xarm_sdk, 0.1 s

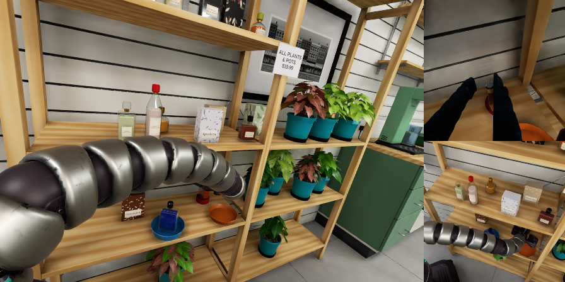R 898 -41 686, 75 53 -40, 58 -82 1, 50. Camera -34 -264 1200, 93 23 -30, 28 -95 15
arm.set_servo_cartesian([898.3, -41.0, 685.6, 178.9, -66.4, 36.3])
arm.set_gripper_position(364)

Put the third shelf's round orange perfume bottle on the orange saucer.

arm.set_servo_cartesian([897.4, -42.9, 686.1, 179.0, -66.3, 36.3])
